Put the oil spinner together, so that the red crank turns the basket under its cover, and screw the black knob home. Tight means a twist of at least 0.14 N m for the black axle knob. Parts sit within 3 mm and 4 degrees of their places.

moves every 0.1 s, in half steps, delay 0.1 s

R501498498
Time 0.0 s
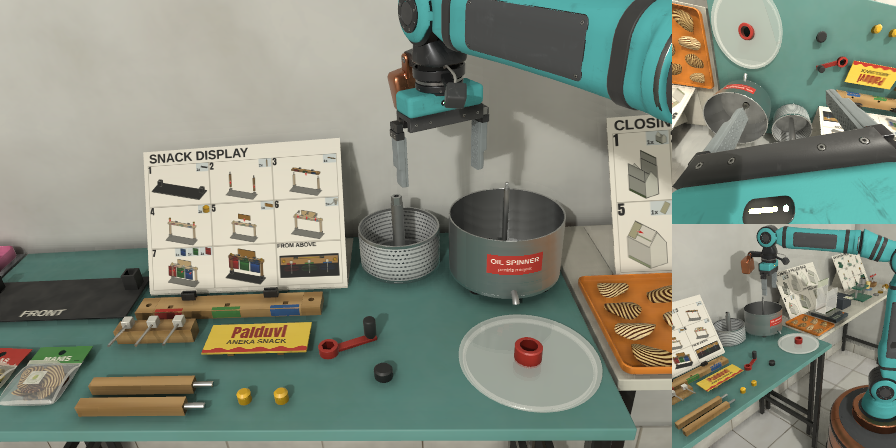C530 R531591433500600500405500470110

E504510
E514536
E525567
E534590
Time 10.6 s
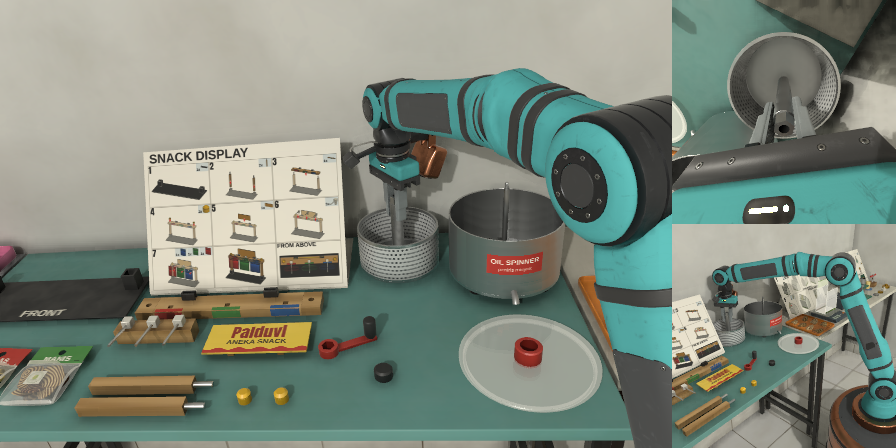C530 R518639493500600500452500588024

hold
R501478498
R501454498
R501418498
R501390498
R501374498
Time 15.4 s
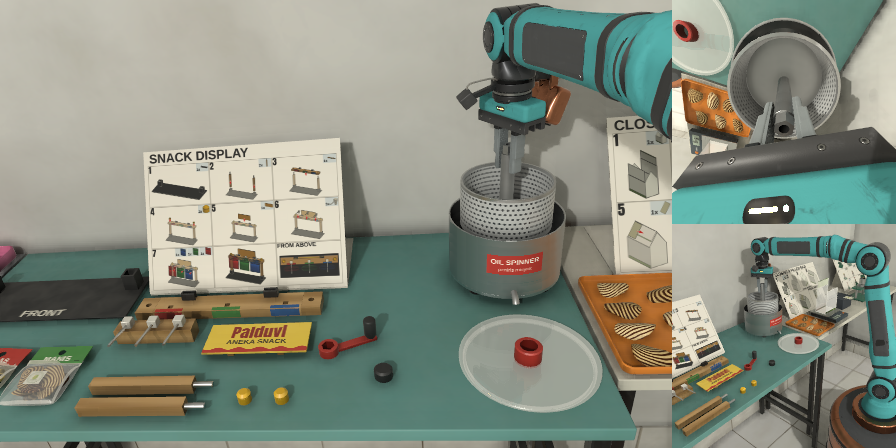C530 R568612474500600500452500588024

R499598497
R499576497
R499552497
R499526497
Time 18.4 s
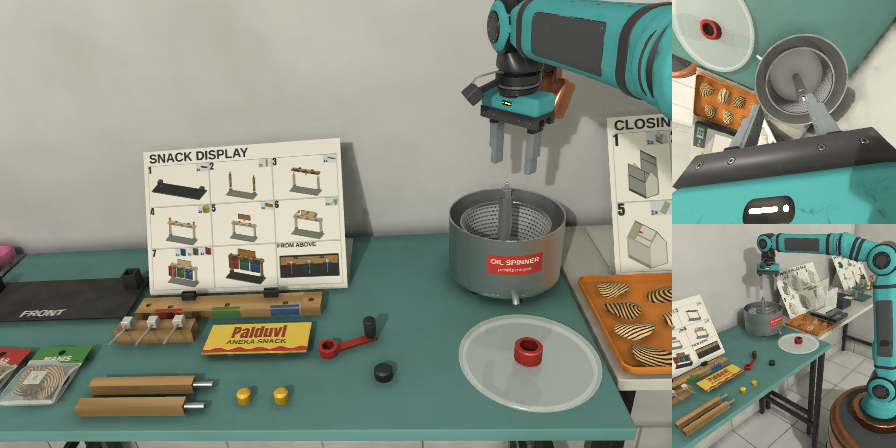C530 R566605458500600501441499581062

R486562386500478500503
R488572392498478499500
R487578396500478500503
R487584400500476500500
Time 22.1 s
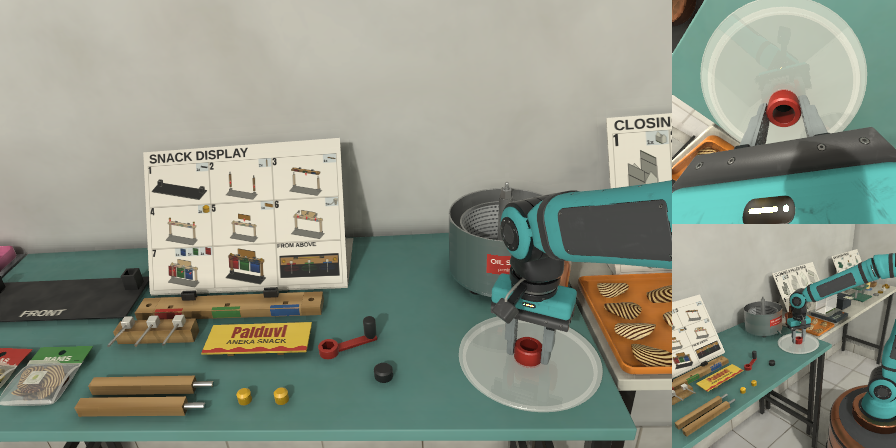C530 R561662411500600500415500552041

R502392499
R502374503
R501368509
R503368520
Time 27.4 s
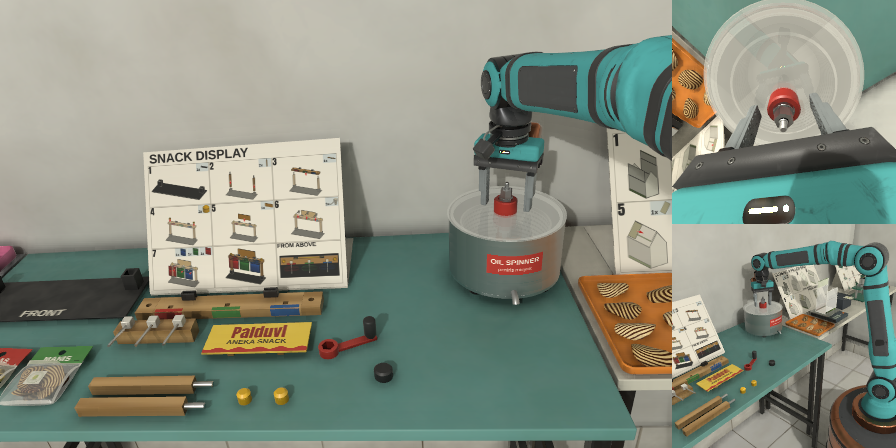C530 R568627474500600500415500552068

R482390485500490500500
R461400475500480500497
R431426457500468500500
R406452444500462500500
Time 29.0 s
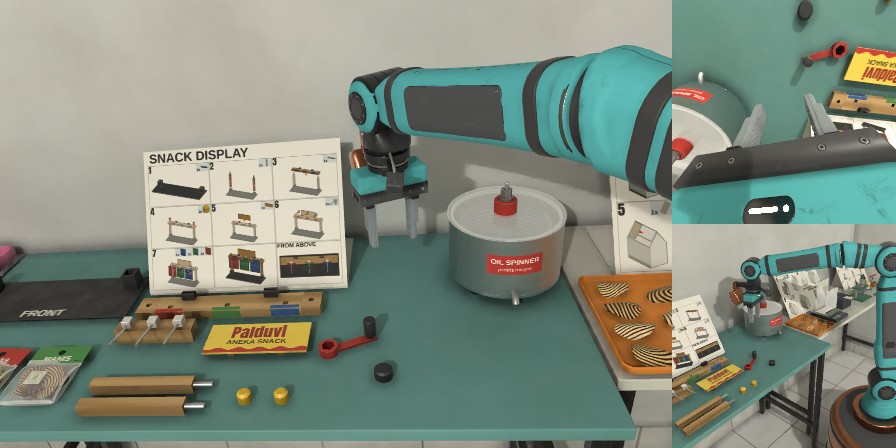C530 R511623440500600501405500470055

R449610467500462500500
R463608476499468502500
R481588485499478502500
R493564493
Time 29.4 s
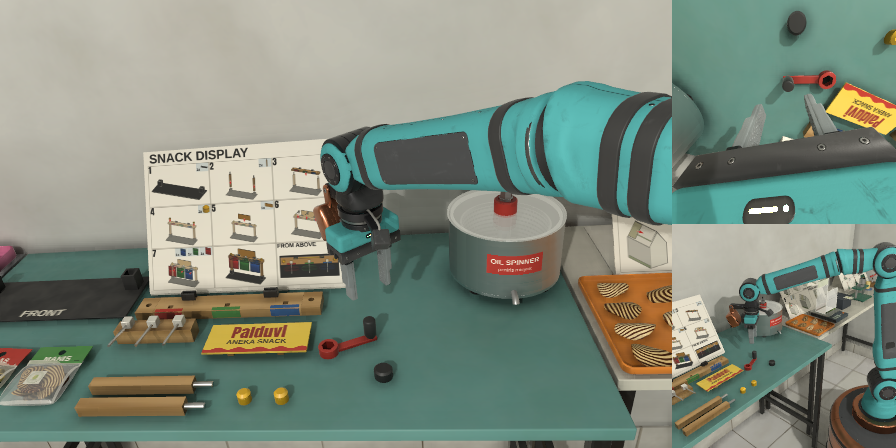C530 R500643434501600500415501447055

R498534496
hold
hold
hold
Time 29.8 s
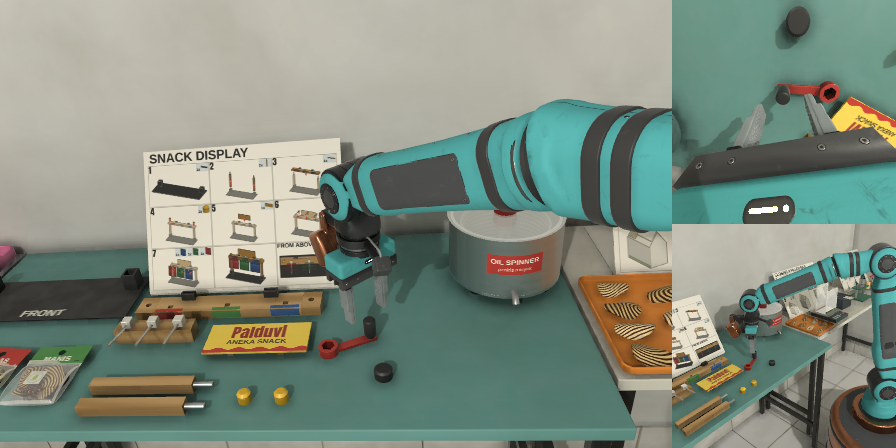C530 R499651433500600500418500443055

R504514498500500500492
R505530493500500500487
R505540493
R503540495502500501496
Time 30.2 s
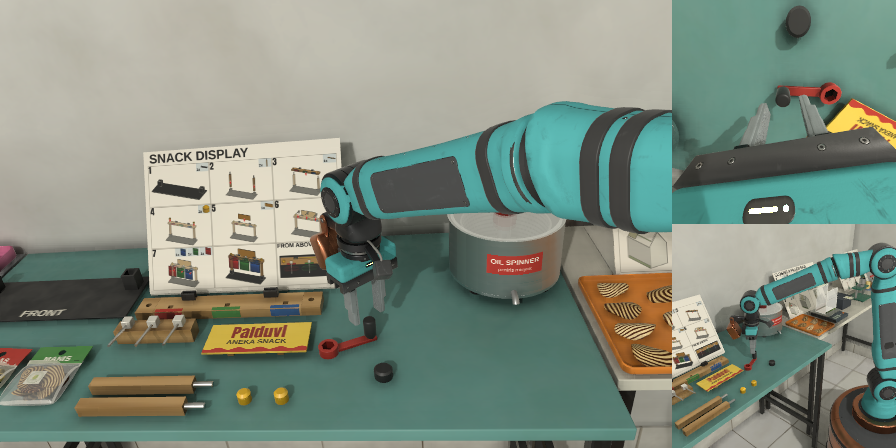C530 R499654433500600500418500443042

R502536497
R502532497
R501520498
hold
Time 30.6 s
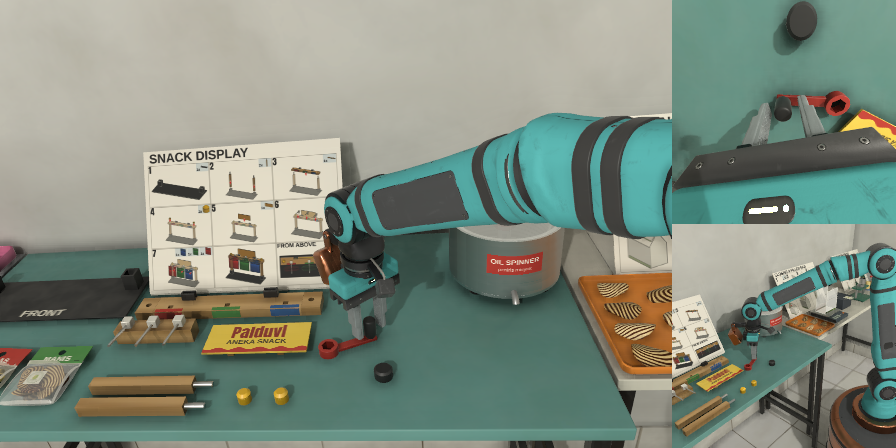C530 R499661432500600501418500443038

hold
R503498499500500500462
hold
hold
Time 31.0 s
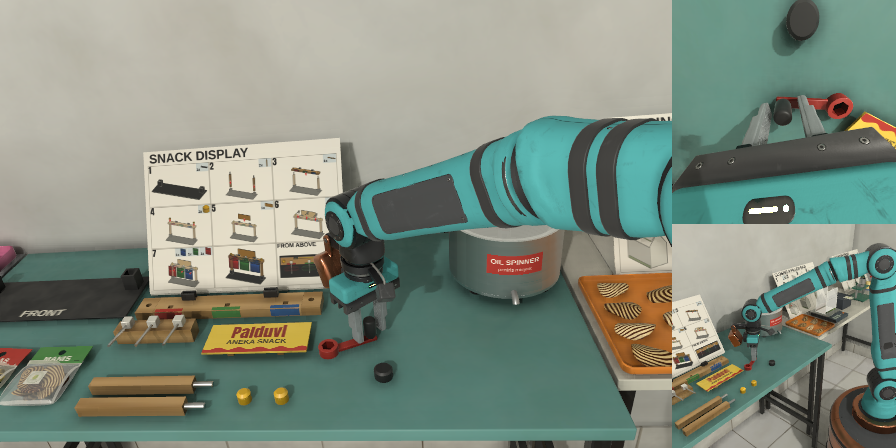C530 R499662432500600501418500443030

hold
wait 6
R503476499
R506452502
R518420510500496500500
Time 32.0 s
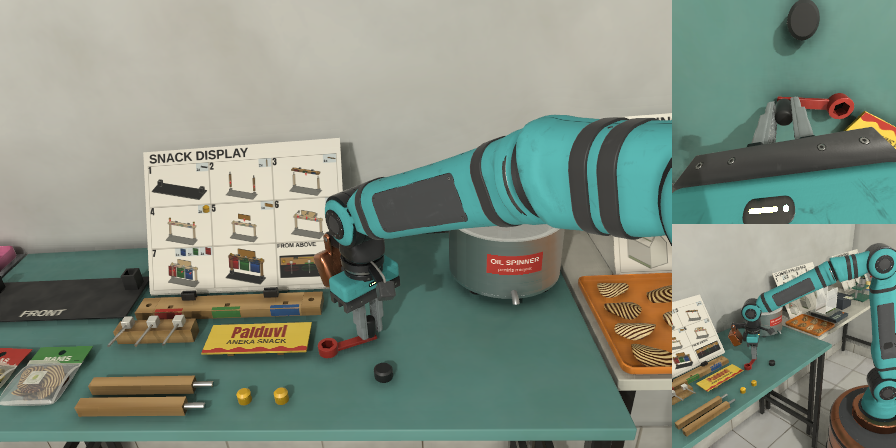C530 R499659433500600501418500443020

R532400517500494500500
R548388529500492500500
R565390537500490500500
R576398545500490500500
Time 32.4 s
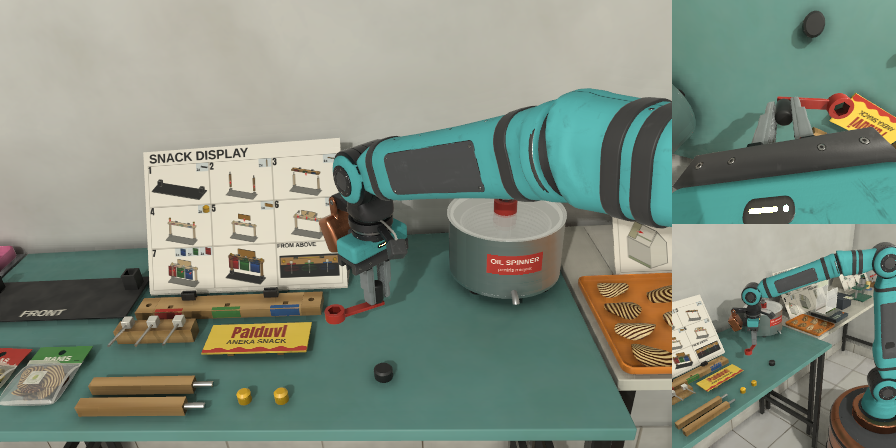C530 R505643436500600501420500440020

R584408551500490500500
R591416556500490500500
R596422557500490500500
R599428559500490497500
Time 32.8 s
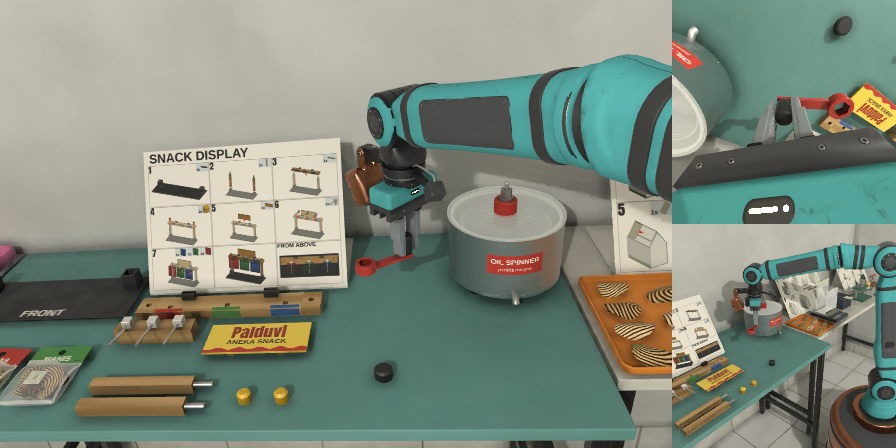C530 R520627446499600500424499435020

R604434561500490497500
R604440563501490499500
R606444565501490499500
R606450565501490499500
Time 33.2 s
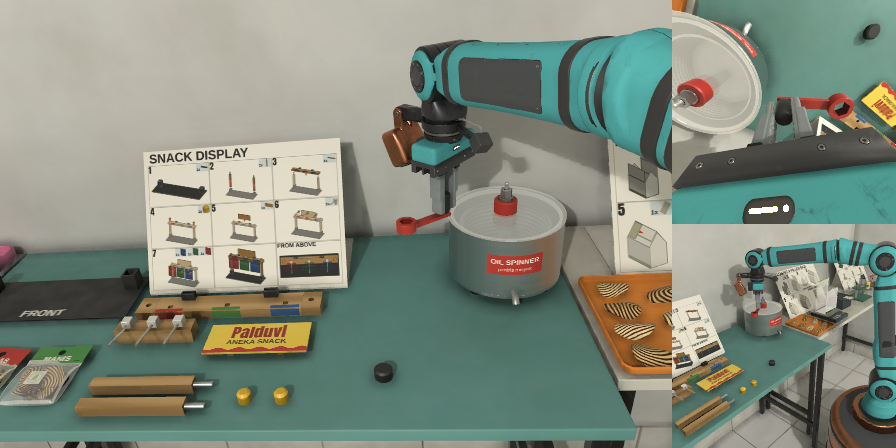C530 R538616457499600500428500430020

R608456567501490499500
R611460567500490500500
R612464568500490500500
R612474568500490497500
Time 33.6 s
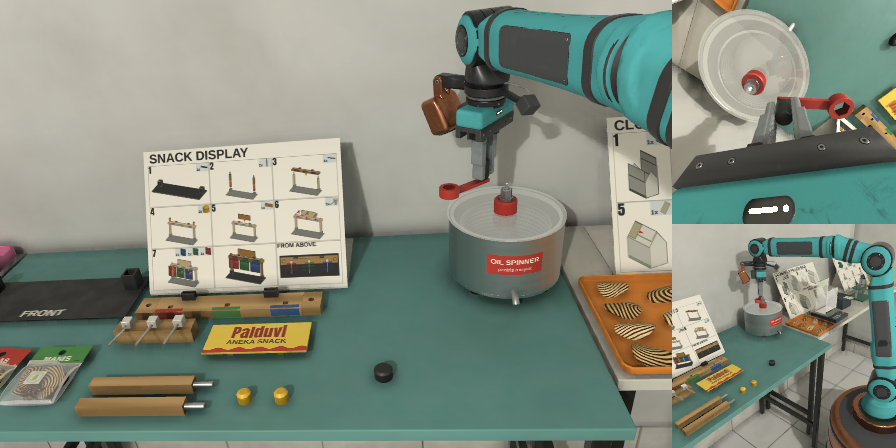C530 R558608469499600500433499426020

R611482567500492497500
R606498564502492499500
R593514557502494499500
R563528539502496499500
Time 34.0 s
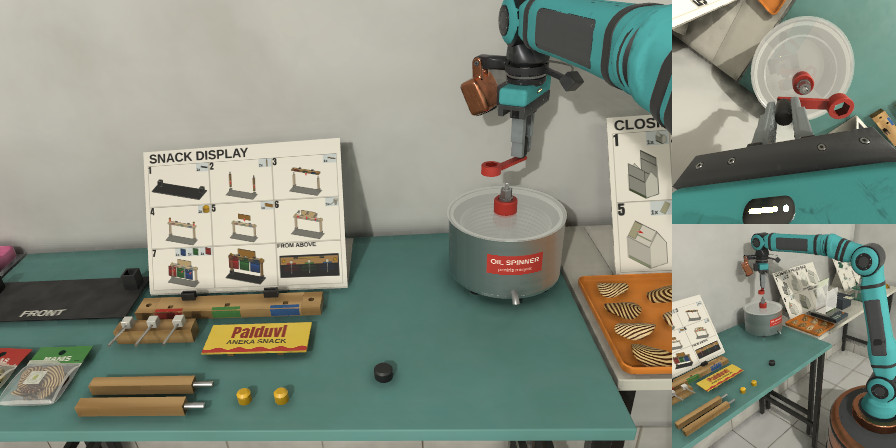C530 R578606482499600500437500422020

R535534521
R512524506
hold
hold
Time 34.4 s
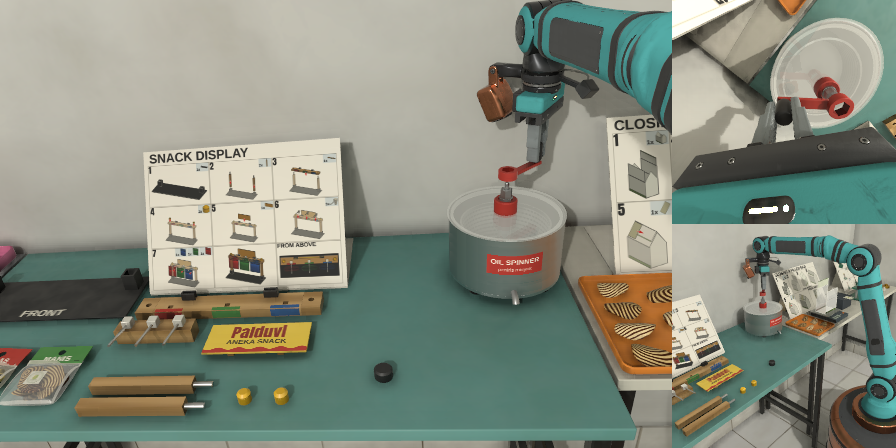C530 R584611486500600501438500422020

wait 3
R496496498
R495496497
hold
hold
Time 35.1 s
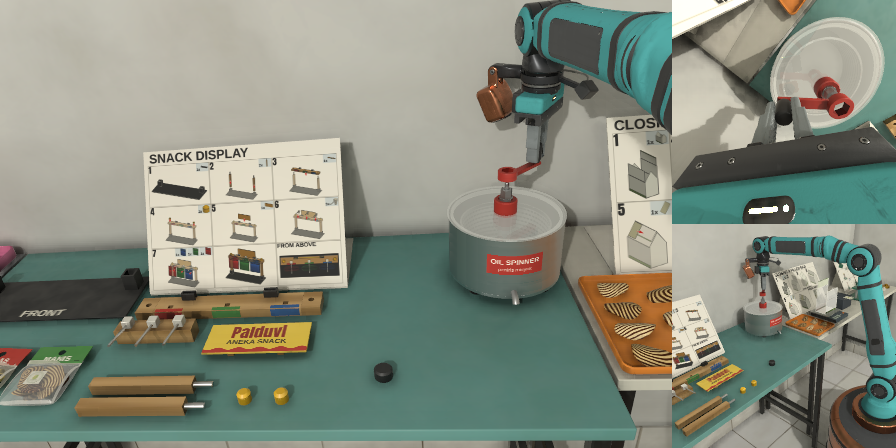C530 R584611486500600501438500422020

hold
R499506498
R499514498500498500500
R499520498
R498520497
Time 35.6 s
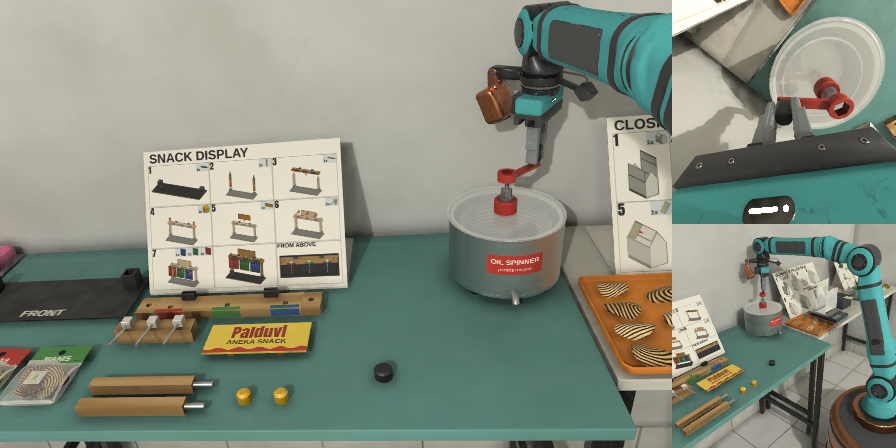C530 R584613486500600501438500422020

R499518496
R499516496
R500516497
R499518498
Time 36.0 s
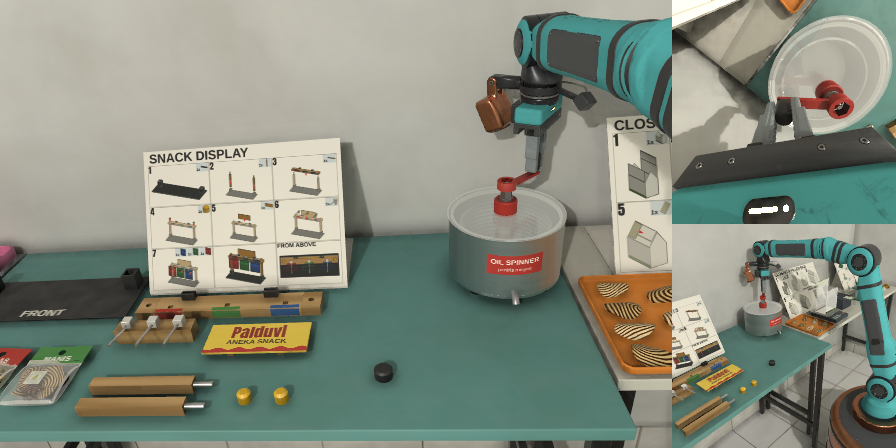C530 R584616486500600501438500421020

R499518498
R499518498
hold
hold
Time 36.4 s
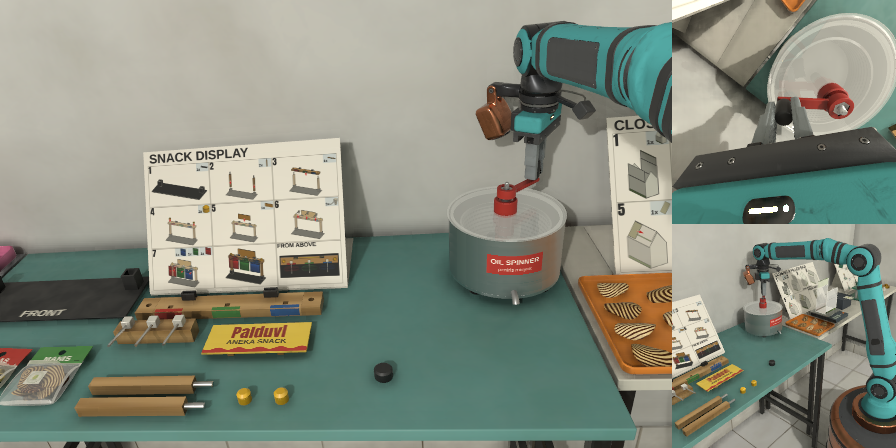C530 R584620486499600500438500421020

hold
R499502498502500499528
R499500498
hold
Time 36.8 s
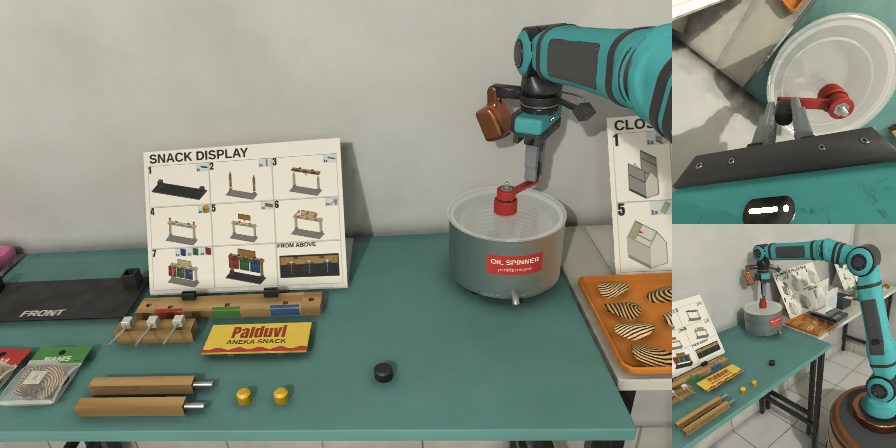C530 R584621486499600500439500421022

hold
hold
hold
R500476497
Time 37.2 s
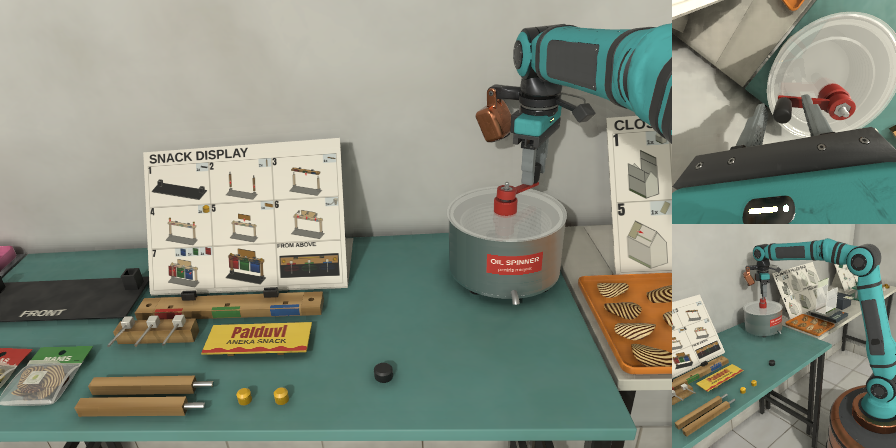C530 R584621486499600501438500421048

R499452496
R495416494500496500500
R489392489500490500500
R473384475499482498500
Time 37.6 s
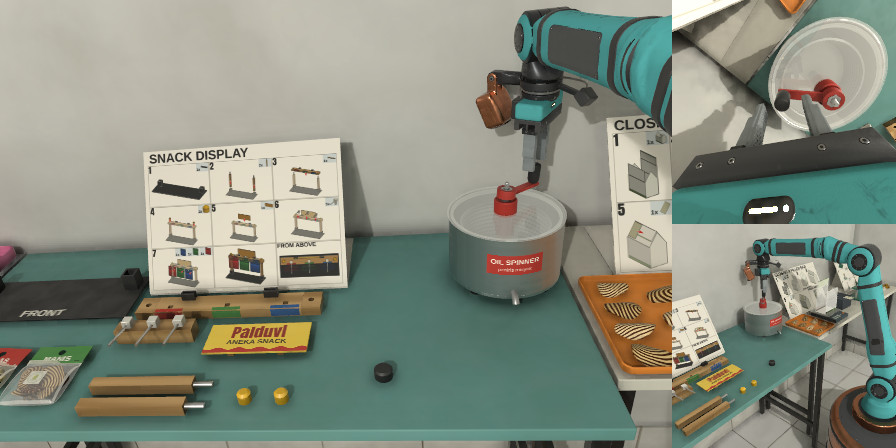C530 R583609485499600501440500420048

R455394456499476498503
R432422435500472500500
R415456419500470500500
R407490411500470500500
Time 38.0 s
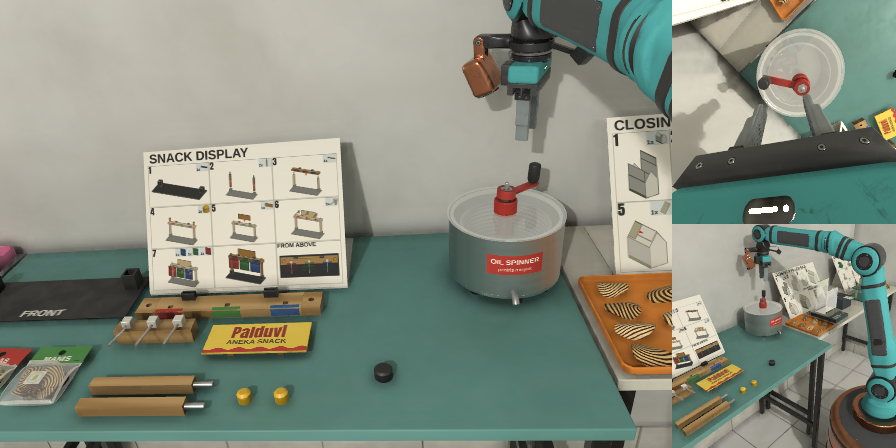C530 R575595478500600501452501412051

R403514408500470500500
R406534409500470500500
R408544412500468500503
R410554413498468501500
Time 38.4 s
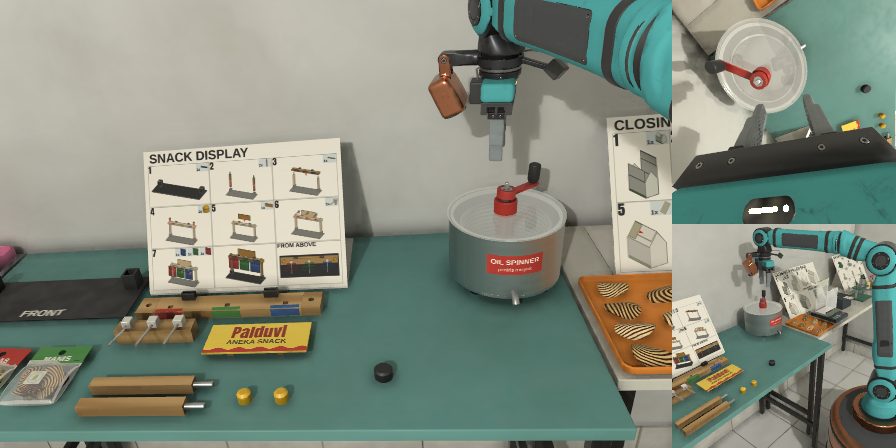C530 R558598461500600501470501405051

R411560416499468502503
R413564418499470502500
R416566420500470502500
R416570421500470500500
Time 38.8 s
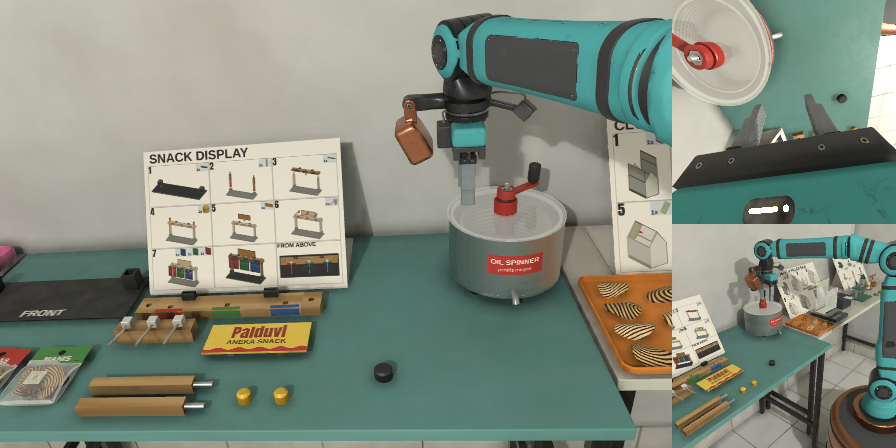C530 R542609447500600500489501401056

R419574421500470500503
R419576423500468502500
R421578423500468502500
R422580426498468502500
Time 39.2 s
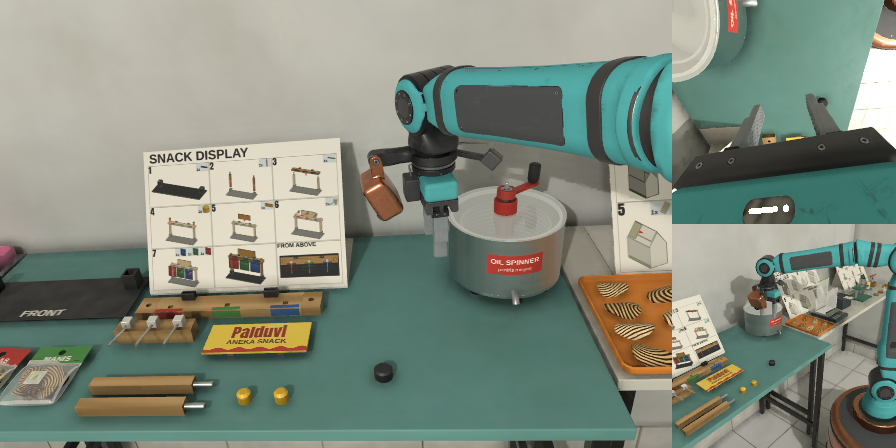C530 R525624431500600501511501401059

R423584427498470502500
R426586430500470502500
R429588430500470502503
R434588436500474502500
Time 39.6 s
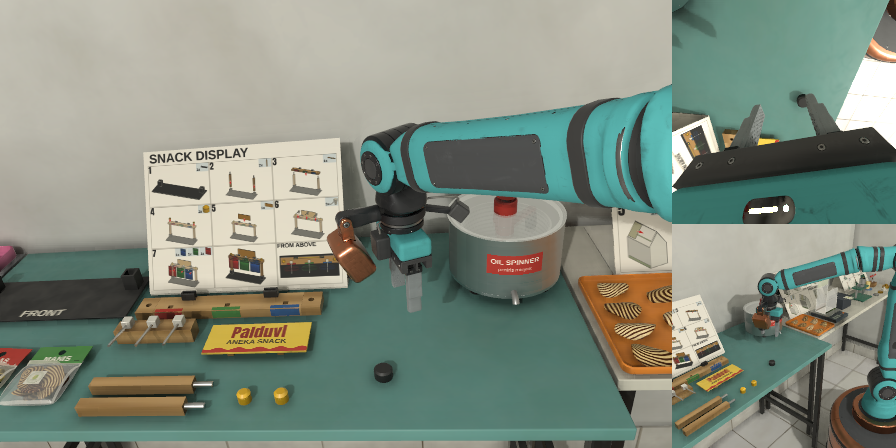C530 R512640419500600501530501405062

R440586444499478502500
R457574459499486502500
R473556475
R489530489
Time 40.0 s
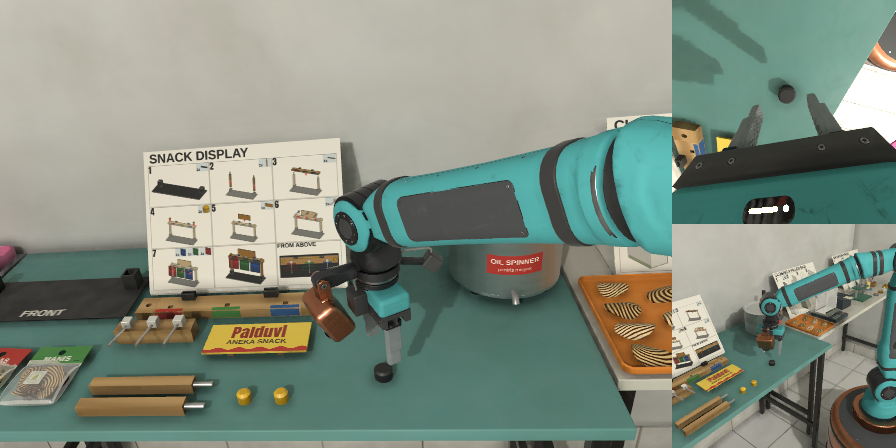C530 R503653411500600500539500408062

R498512495
hold
hold
hold
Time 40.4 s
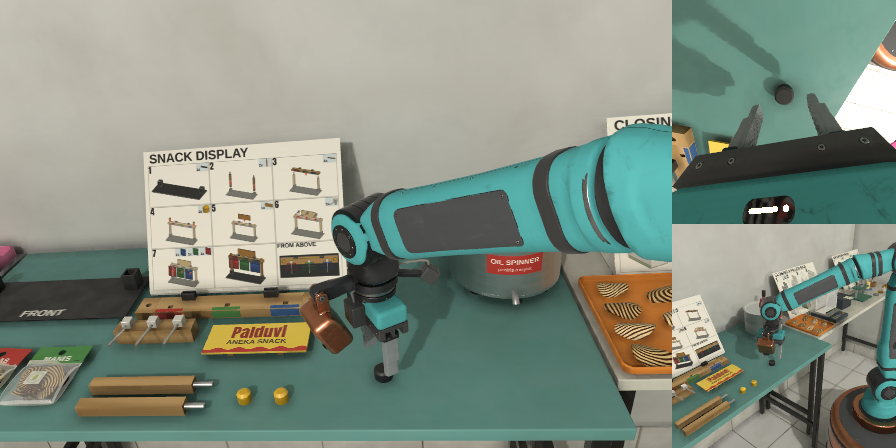C530 R503656410500600500539500408062

hold
hold
hold
R504498500
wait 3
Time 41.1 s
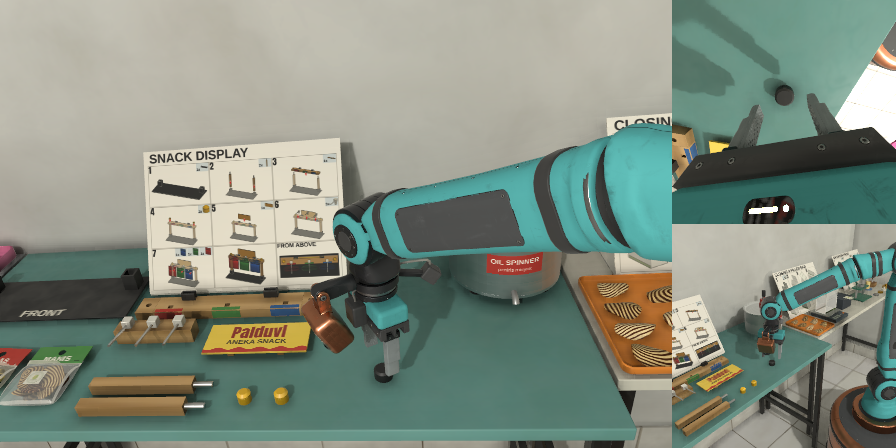C530 R503656410500600500539500408062

R501508498500500500496
R503520499500500500489
R503532499
R503536499500500500495
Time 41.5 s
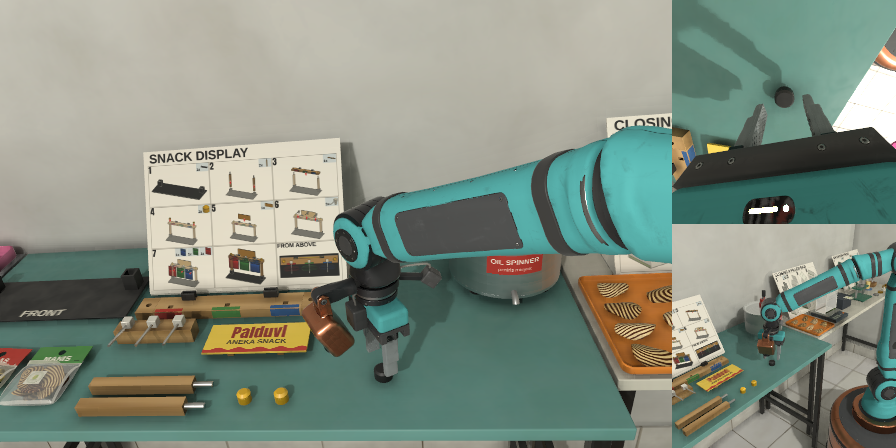C530 R503658410500600500539500408051

R503534497
R503526499
R503514499
hold
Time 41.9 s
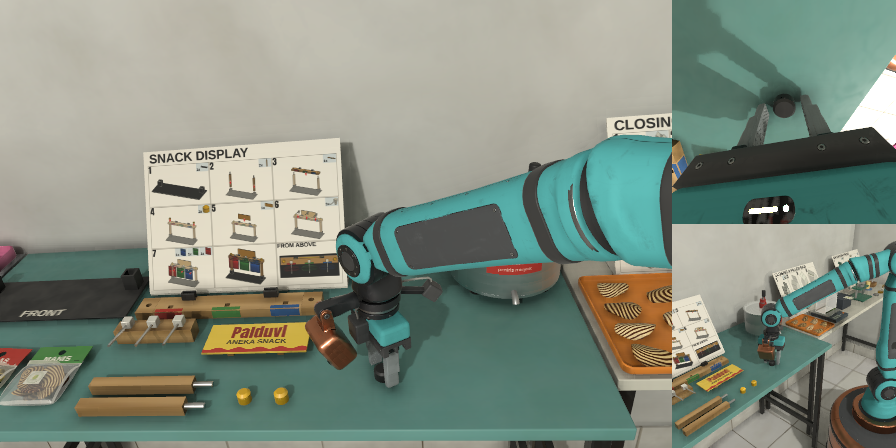C530 R503664410500600500539500408046

R501500498
R501498498500500500460
R501498498500500500460
R501498498500500500462
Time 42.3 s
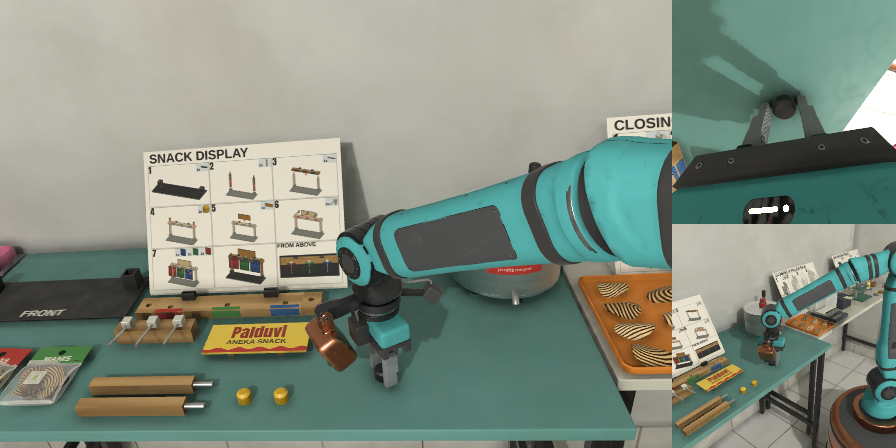C530 R503665410500600500539500408029

hold
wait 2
R502476501500498500500
R504452502500496500500
R508418506500488500500
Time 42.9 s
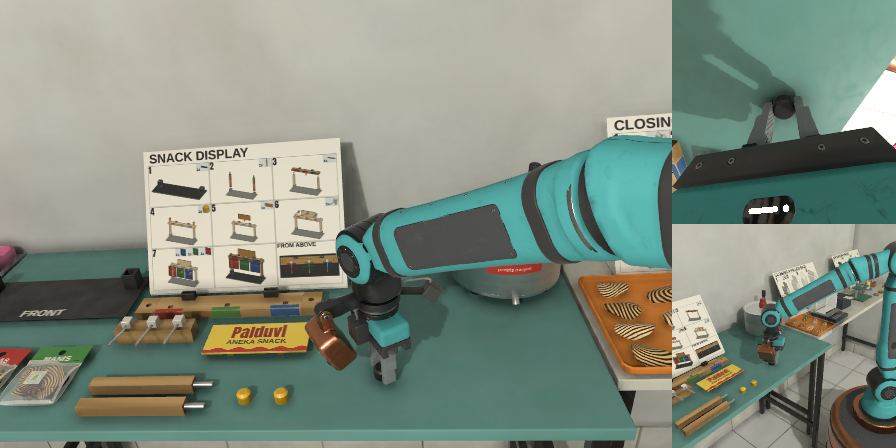C530 R503663410500600500540500408029

R515394511500478500500
R524380520500470500500
R534376531500466500500
R545382542500466500500
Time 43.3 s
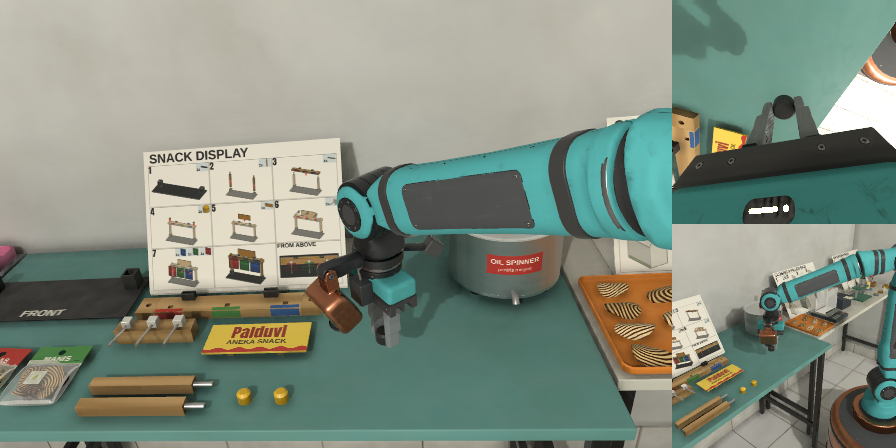C530 R506645413500600500552500415029

R554388549501466498500
R563396559501466498500
R569406567501464498500
R576416574500464500500
